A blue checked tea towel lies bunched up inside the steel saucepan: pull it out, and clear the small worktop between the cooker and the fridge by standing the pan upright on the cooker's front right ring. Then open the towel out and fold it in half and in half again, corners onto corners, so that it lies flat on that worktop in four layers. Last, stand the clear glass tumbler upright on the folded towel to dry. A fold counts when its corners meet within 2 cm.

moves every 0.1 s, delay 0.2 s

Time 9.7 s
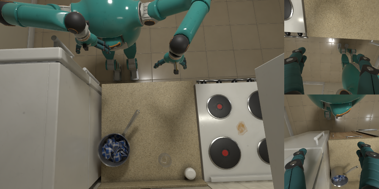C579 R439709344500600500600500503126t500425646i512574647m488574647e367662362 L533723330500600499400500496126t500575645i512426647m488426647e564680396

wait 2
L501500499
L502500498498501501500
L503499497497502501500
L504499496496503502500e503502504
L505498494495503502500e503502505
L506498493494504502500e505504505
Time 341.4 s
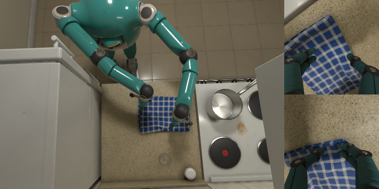C579 R496787291489599488519514597036t500473645i512526647m488526647e442726342 L546777264504599487446492416079t500549646i512452646m488452647e557729344

Ri500499500 L504503508502482501500
L505504509502483501500
L505504509503483502500
L505504508503483502500
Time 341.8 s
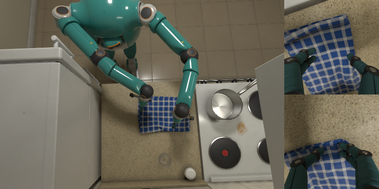C579 R496787291489599488519514597036t500473645i512526647m488526647e442726342 L548779268505600492471494405079t500549646i512452646m488452647e559730345

Rm500503501 L505505508503483501500
Ri500501500 L505505508503483501500
L506505507502485501500
L507506506501487501500
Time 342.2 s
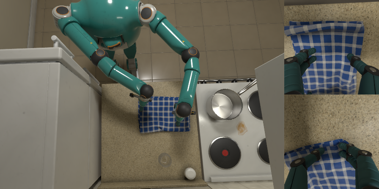C579 R496787291489599488519514597036t500473645i512526647m488526647e442726342 L550780272504600498497498400079t500549646i512452646m488452647e560730347

L509509504501491501500
L509511503501494500500
L506507502500497500500
hold
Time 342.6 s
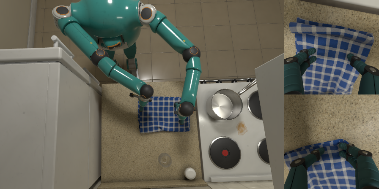C579 R496787291489599488519514597036t500473645i512526646m488526646e442726342 L553784275503600500514499401079t500549646i512452646m488452647e562732348

hold
hold
Rm500502501 L505502499
L510503500
Ri500500501 L512504500
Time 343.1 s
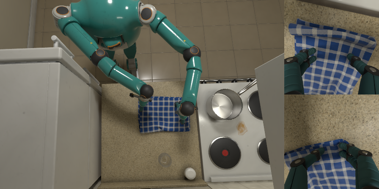C579 R496787291489599488519514597036t500473645i512526646m488526646e442726342 L554785275503600500516499401079t500549646i512452646m488452647e563732349

L511503500
L510501500500500499500
L510500500
L510501500
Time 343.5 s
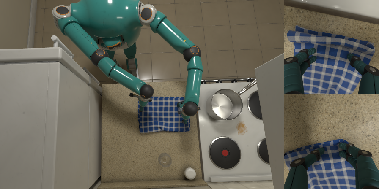C579 R496787291489599488519514597036t500473645i512526647m488526646e442726342 L559786275503600500516499401079t500549646i512452646m488452647e564733350

L510501500500500499500
L509501500
Ri500500499 L509500499500500499500
L509501500
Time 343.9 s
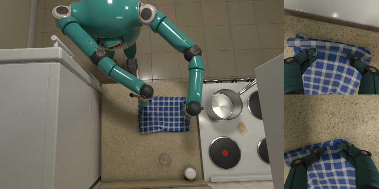C579 R496787291489599488519514597036t500473645i512526647m488526646e442726342 L563786275504600500516499401079t500549646i512452646m488452647e564732350

L508501500500500499500
L508501500
L507501500500500499500
hold
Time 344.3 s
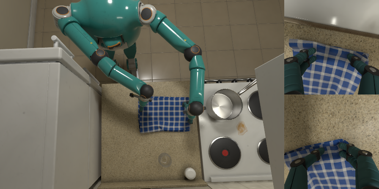C579 R496787291489599488519514597036t500473645i512526646m488526646e442726342 L567786276506600500516499401079t500549646i512452646m488452647e564732350

L502501500
hold
Ri500500501m500502502
R500503500 L500499499t500504500i500496500m500496500
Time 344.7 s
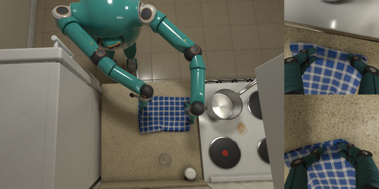C579 R496787291489599488519514597036t500473645i512526646m488526646e442726342 L569786276506600500516499401079t500549646i512452646m488452647e564732350

R500500500 L499491499t500512500i500486500m500488500
R500497501 L498484499t500514500i500479499m500484500
R499493502499500502500 L495482497499503499500t500512500i500487500
R497488504499501503500m500502500 L493484495497507499500i500496500
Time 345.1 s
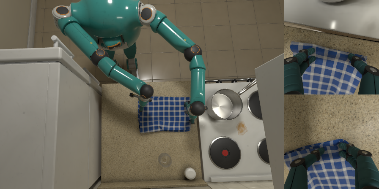C579 R496786291489599488519514597036t500473645i512526647m488526647e442726342 L569785276506600500516499401089t500554646i512448647m488448647e564732350

R494484509500501507500m500499499 L491488492495511498500
R492485515500501510500 L489492490494514497500
R492488519499501513500m500498499 L488494489493516497500
R491490519499501514500m500499499 L487494489492516498500
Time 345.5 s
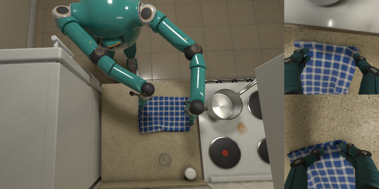C579 R495781293483598487519516597037t500473645i512526647m488528648e443723343 L566778273508600495506494400112t500565646i512435647m488436647e564729351

R493493518500500512500 L487494489492516498500
R494496514500500510500 L488494489493516497500
R496498508 L488494488493516497500
L487494488492516498500
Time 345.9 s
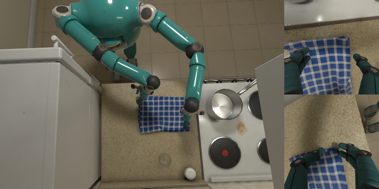C579 R491777301465593486516521596036t500473645i512526647m488526647e447721347 L560775268509598481481483403113t500566646i512435647m488436647e566728352

L488494489492516498500
L488495489492516497500
L488495488493516497500
L488495487493516497500
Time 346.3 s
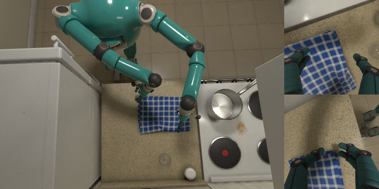C579 R490776303461591486515522596036t500473645i512526647m488526647e447721348 L555772263507595468457474413113t500566646i512435647m488436647e567728353

L487496486492515496500
L487496486492514494500
L487496484492513492500
L487497483491512490500
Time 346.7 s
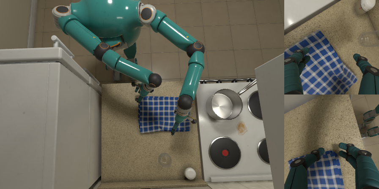C579 R490776303461591486515521596036t500473645i512526647m488526647e447721348 L549769256503590456437468429113t500566646i512435647m488436647e567729353

L487498483491512490500
L487497483492512490500
L487497482492512490500
L487498482491512490500
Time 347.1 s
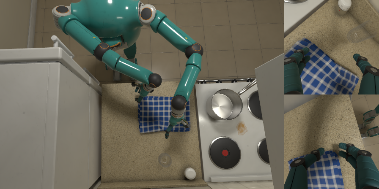C579 R490776303461591486515521596036t500473645i512526647m488526647e447721348 L543768248506582443418471450113t500566646i512435647m488436647e564730350

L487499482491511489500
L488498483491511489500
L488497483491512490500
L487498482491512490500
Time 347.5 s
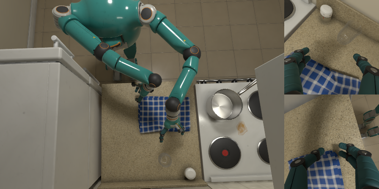C579 R490776303461591486515521596036t500473645i512526647m488526647e447721348 L538767241508574433408479466113t500566646i512435647m488436647e562731348

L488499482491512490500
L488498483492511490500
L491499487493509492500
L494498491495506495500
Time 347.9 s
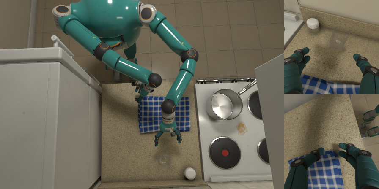C579 R490776303461591486515521596036t500473645i512526647m488526647e447721348 L532765233505564423401491486113t500566646i512435647m488436647e560733346

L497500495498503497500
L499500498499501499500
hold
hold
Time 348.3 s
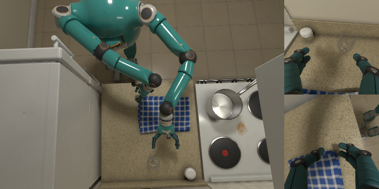C579 R490776303461591486515521596036t500473645i512526647m488526647e447721348 L529765228503558418400500496113t500566646i512435647m488436647e558734344

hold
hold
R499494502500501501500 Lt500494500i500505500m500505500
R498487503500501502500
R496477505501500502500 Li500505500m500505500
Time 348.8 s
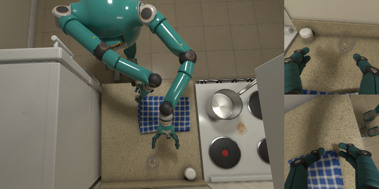C579 R490776303460591486516521596036t500473645i512526647m488526647e448720348 L529765228503557418400500496112t500565646i512436647m488436647e558734344

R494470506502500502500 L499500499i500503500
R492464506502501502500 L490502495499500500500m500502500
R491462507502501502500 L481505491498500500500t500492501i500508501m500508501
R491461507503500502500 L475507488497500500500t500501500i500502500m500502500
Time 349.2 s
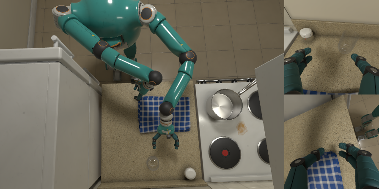C579 R488767305458590487516521597036t500473645i512526647m488526647e447716348 L529765228503557418400500496101t500560646i512441647m488441647e558734344

R491461507503500501500 L473508487497500500500t500501500i500499500m500498500
R492466507502501500500 L474509485497500500500t500503499
R493471506502501500500e497477509 L478510483496500500500
R495480504e501483510 L485513481m500499500
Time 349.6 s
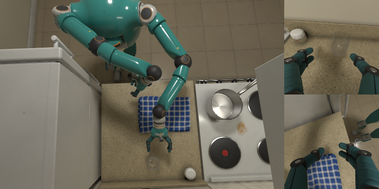C579 R485750308456589491516518597036t500473645i512526647m488526647e445706349 L519767223503554416400500496097t500558646i512444647m488444647e551738339

R497486502e500490506 L493513480
R498494501e500495502 L497512478
L499514478
R500500500 L501512481
